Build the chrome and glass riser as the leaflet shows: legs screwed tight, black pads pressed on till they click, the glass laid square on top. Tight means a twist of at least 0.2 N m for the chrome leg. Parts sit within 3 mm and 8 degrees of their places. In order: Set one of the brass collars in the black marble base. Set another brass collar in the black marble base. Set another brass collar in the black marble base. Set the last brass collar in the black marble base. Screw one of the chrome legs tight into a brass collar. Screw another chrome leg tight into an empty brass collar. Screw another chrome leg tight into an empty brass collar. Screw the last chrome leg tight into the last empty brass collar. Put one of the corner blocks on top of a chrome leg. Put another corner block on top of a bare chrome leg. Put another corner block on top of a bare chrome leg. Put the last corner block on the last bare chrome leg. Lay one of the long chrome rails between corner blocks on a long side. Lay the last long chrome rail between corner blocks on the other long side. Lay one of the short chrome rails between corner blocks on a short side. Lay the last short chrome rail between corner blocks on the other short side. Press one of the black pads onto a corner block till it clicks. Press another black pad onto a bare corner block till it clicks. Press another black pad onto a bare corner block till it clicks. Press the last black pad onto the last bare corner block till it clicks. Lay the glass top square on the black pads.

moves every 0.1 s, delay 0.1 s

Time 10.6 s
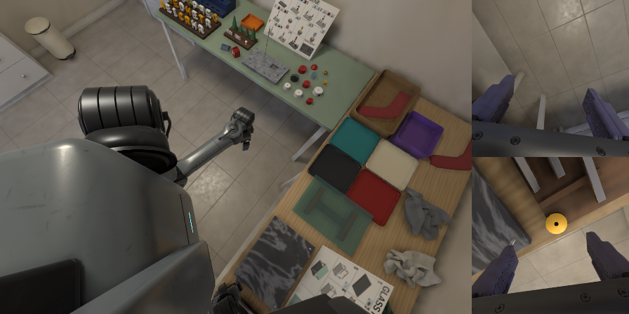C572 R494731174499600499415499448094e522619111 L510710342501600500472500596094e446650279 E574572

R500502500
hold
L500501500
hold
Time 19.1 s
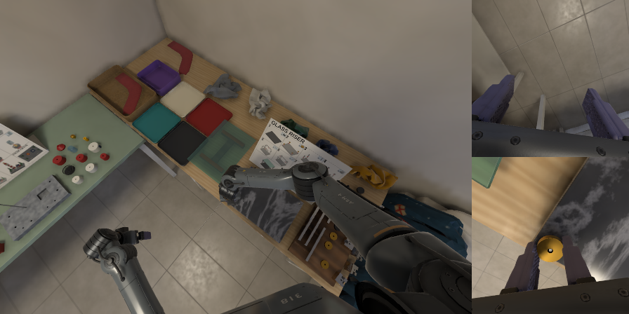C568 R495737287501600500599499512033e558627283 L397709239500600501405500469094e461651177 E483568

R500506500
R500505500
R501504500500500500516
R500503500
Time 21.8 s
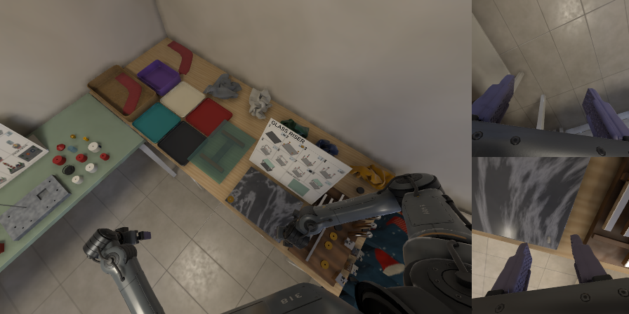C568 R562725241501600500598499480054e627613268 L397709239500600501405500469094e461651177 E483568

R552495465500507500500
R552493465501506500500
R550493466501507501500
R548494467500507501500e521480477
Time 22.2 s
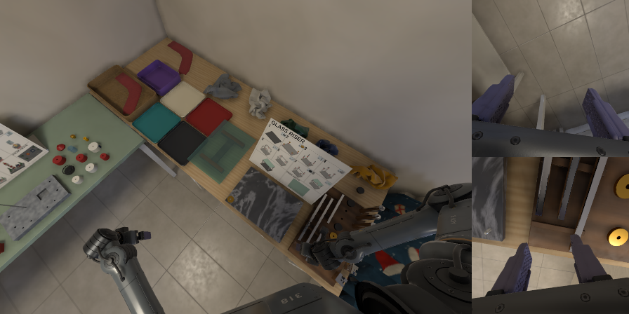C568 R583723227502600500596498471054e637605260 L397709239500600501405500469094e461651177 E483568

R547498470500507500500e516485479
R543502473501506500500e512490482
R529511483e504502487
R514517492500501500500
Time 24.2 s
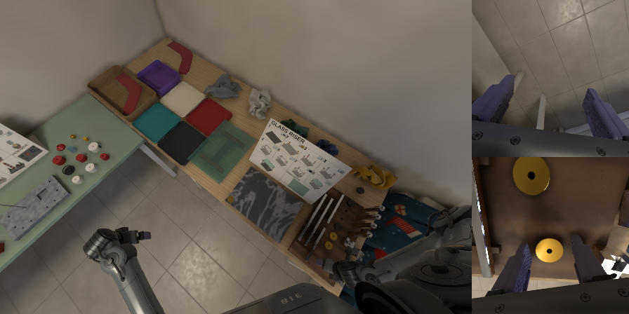C568 R607740212501600500592499461054e638611249 L397709239500600501405500469094e461651177 E483568

hold
hold
hold
hold
hold
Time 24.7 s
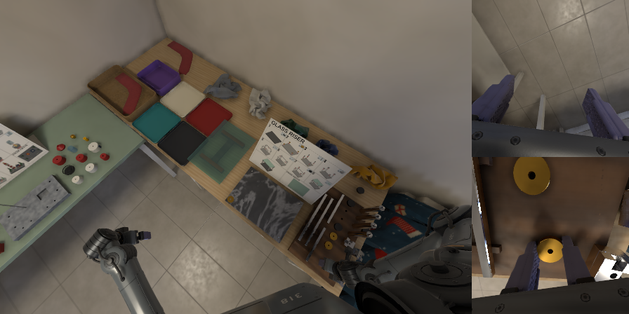C568 R607740212501600500592499461033e638611249 L397709239500600501405500469094e461651177 E483568

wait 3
R500488501
R498475504
R491466517
R480465531
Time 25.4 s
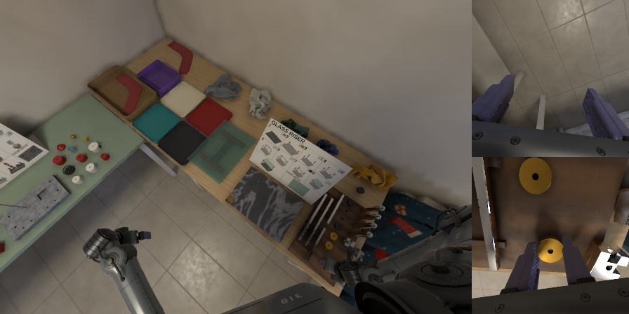C568 R606733213502600500592498461033e642604251 L397709239500600501405500469094e461651177 E483568

R470478546
R465493553
R461501555e488506521
R460504554e483512524
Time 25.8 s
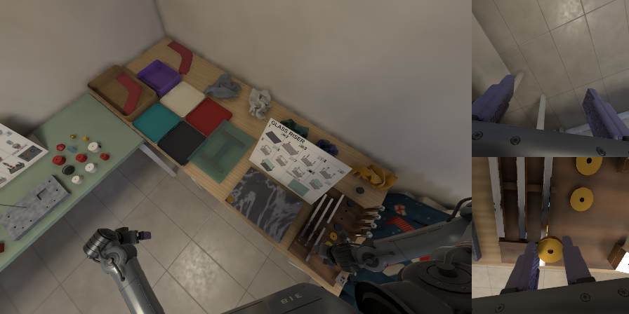C568 R593725234501600500592499461033e641600257 L397709239500600501405500469094e461650177 E483568

R460504553e480515524
R461502552
R462499552
R462498553
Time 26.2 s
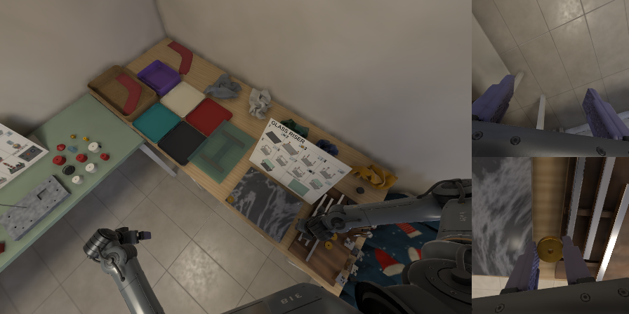C568 R577726254501600500592499461033e635605265 L397709239500600501405500469094e461651177 E483568

R462499554
R461501555
R462502554e462512527
R463503553
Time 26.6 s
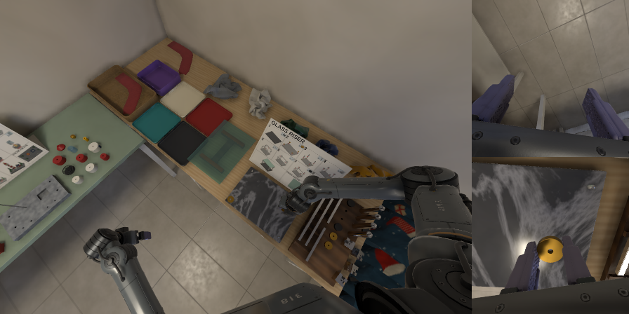C568 R561726278501600500592499461033e622612275 L397709239500600501405500469094e461651177 E483568

R464503552
R465502550
R464502554
R463503557
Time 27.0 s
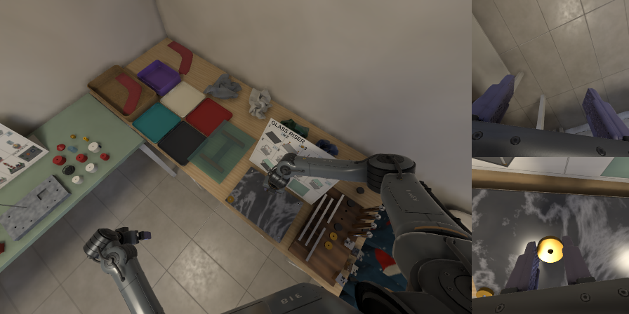C568 R545728301501600500592499461033e604616285 L397709239500600501405500469094e461651177 E483568

R464505554
R469508547
R480513531
R490516516
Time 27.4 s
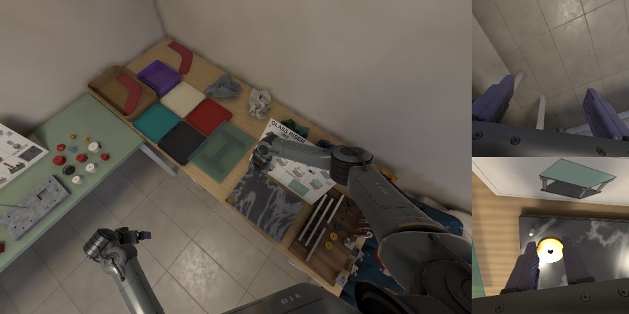C568 R528731326501600499592499461033e575619292 L397709239500600501405500469094e461651177 E483568

R498512505
hold
hold
hold
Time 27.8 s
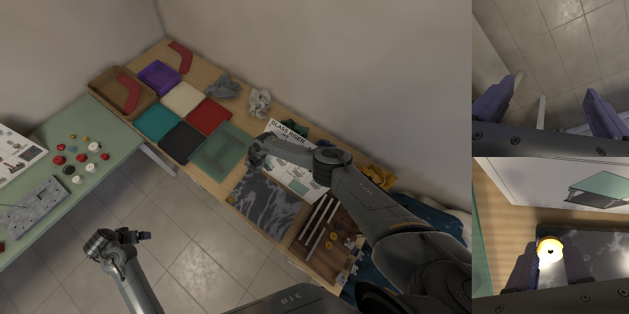C568 R526735328501600500592499461033e571620291 L397709239500600501405500469094e461651177 E483568

hold
R500501499
R499502498
R499503498
R499504499
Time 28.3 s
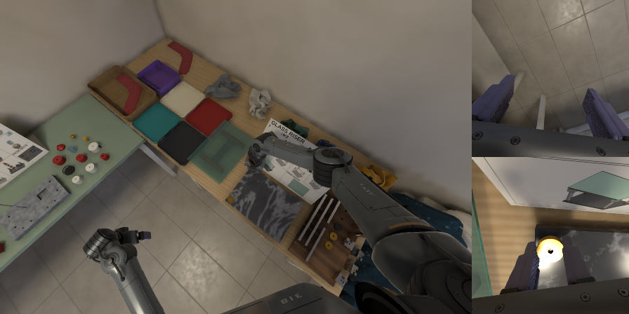C568 R526735327501600500592499461033e571620291 L397709239500600501405500469094e461651177 E483568

R499503500
R499503500
R499504499
R499505499
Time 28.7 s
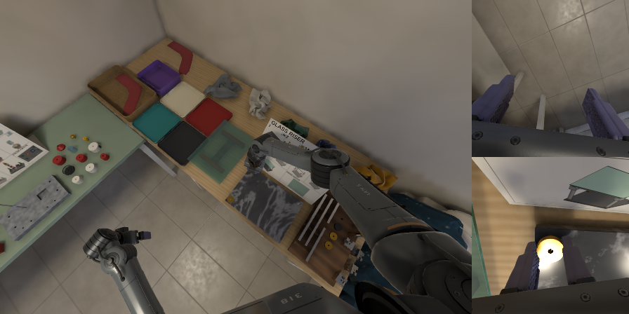C568 R526737327501600500592499461033e569621290 L397709239500600501405500469094e461651177 E483568

R499505500
R499504500
R499504500
R500505500499500500516
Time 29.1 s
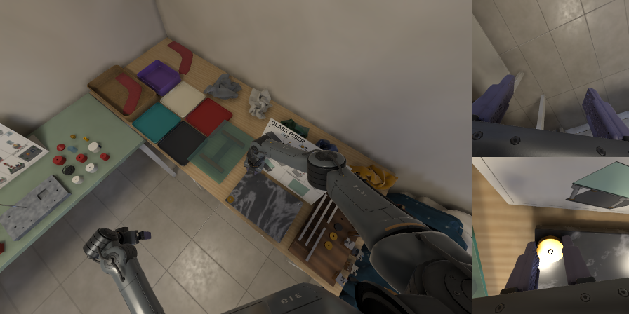C568 R526739327501600500592499461033e567622289 L397709239500600501405500469094e461651177 E483568

hold
R500501500
hold
hold
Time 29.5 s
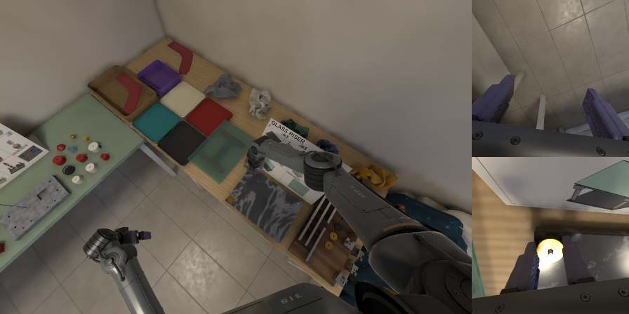C568 R526740327501600499592498461035e564622289 L397709239500600501405500469094e461651177 E483568

hold
hold
hold
R502488497
R506477492500500500505
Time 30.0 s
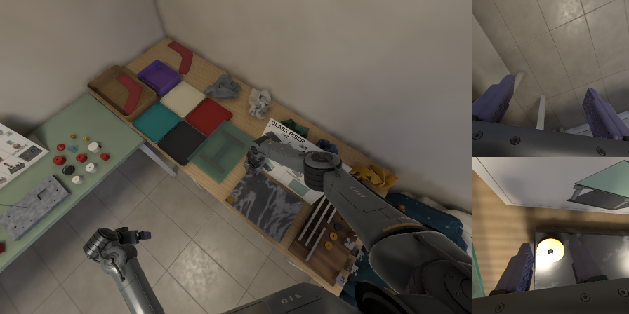C568 R525740327501600499592498461049e564622289 L397709239500600501405500469094e461651177 E483568

R522476481
R536482466e568496492
R545489457e569497484
R547494453500500500500e563493481
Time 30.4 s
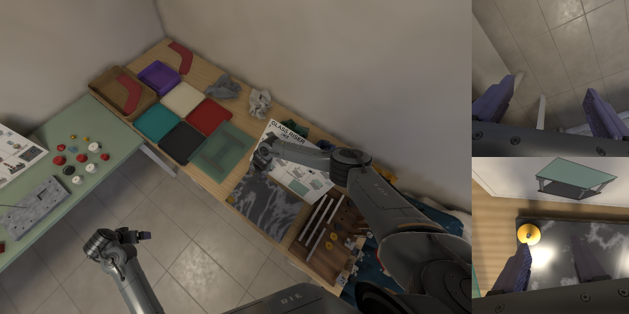C568 R534731319501600500592499461054e587619289 L397709240500600501405500469094e461651177 E483568

R545495451e557489479
R545496449e553487477
R546497450e548485476
R547497452e545482476
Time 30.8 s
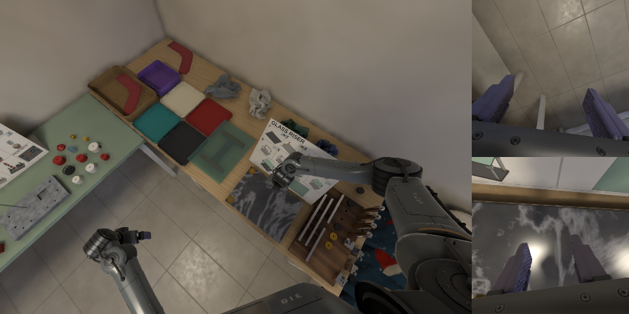C568 R554728298501600500592499461054e612615281 L397709239500600501405500469094e461651177 E483568

R547496453
R546496453
R544496453
R543496452
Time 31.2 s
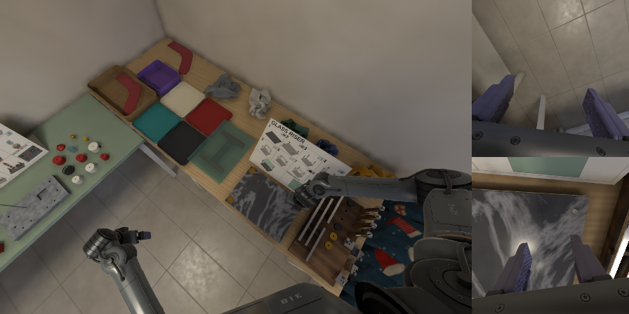C568 R577726274502600500592499461054e634604267 L397709239500600501405500469094e461651177 E483568

R543495453
R544495453
R544496453
R544497453
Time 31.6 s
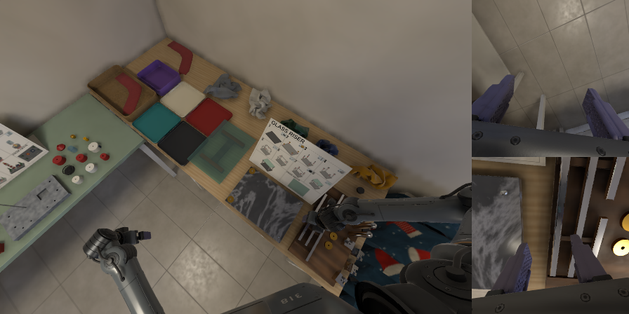C568 R593724256502600500592498461054e643596259 L397709239500600501405500469094e461651177 E483568

R543499455501500501500
R540502459
R526510472
R512517487
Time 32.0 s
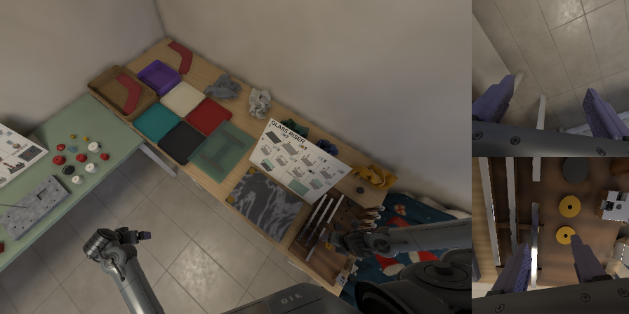C568 R612724236501600500592499461054e648588252 L397709239500600501405500469094e461651177 E483568

R503514496
hold
hold
hold
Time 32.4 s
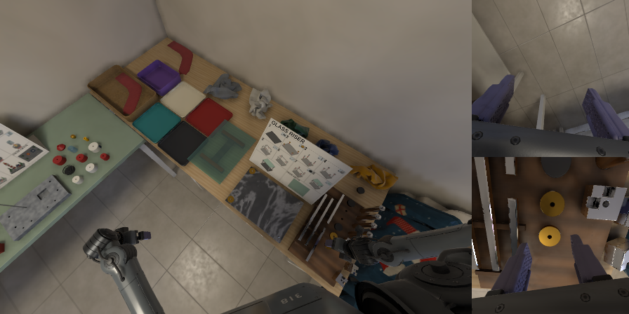C568 R616729232501600501592500461054e647592251 L397709239500600501405500469094e461651177 E483568

R498509499
R497517498e492517504
R497520499
R498519501
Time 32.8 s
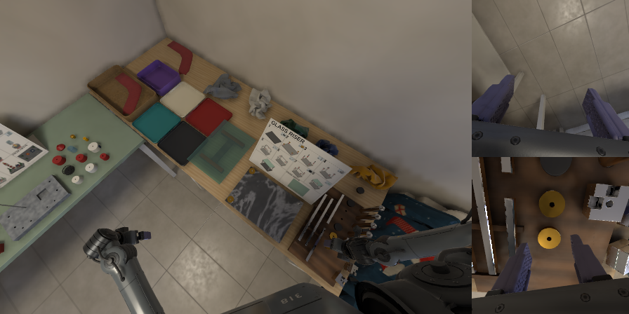C568 R615732232501600500592499461054e645596251 L397709239500600501405500469094e461651177 E483568

R500516500
R501512500
R501506500
hold
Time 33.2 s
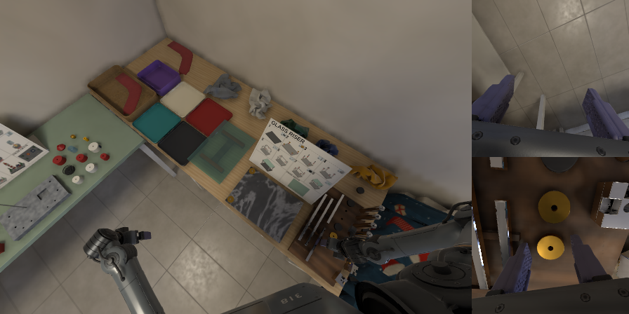C568 R615740232501600501592500461054e643602252 L397709239500600501405500469094e461651177 E483568

hold
R500500500500500500469
hold
hold
hold
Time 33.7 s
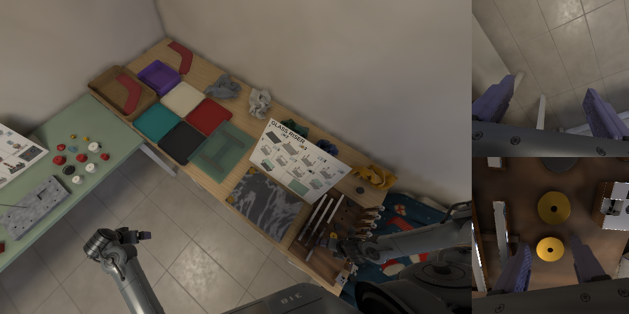C568 R615740232501600501592500461046e642603252 L397709239500600501405500469094e461651177 E483568

hold
hold
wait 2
R498490499500501500500
R494481500500503500500
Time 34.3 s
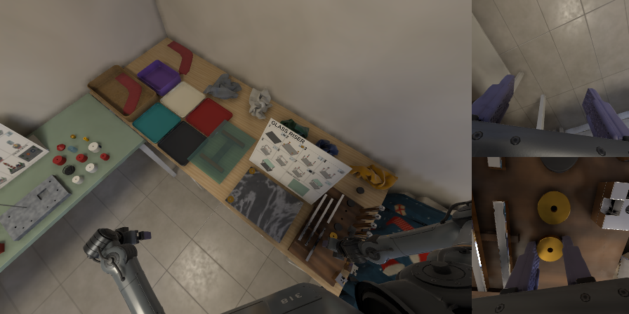C568 R615740232501600501592499461033e642603252 L397709239500600501405500469094e461651177 E483568

R480478503500505499500
R462481507500506500500
R449489510500506500500
R444496511500506500500
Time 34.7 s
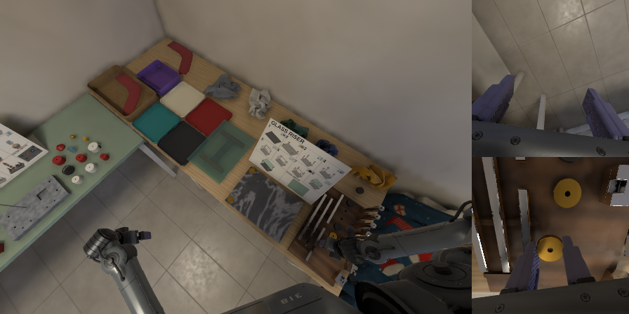C568 R606732233501600501589499455033e644598252 L397709239500600501405500469094e461651177 E483568

R442497510500506500500
R442495509500507500500
R443495509500507500500
R443497509499506500500e474530512
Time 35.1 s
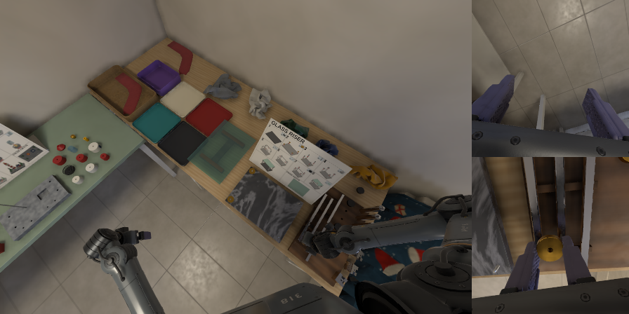C568 R581730238501600501584499446033e638608256 L397709239500600501405500469094e461651177 E483568

R446500510499506500500e470531511
R453503510500505500500
R470510505500503500500
R488515501
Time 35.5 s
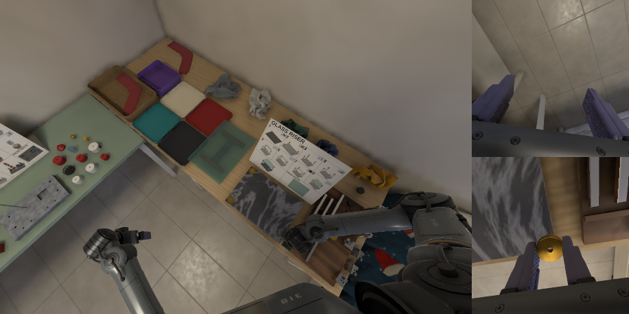C568 R556730242501600500579499439033e624623259 L396709239500600501405500469094e461651177 E483568

R498511499
hold
R500500500
hold
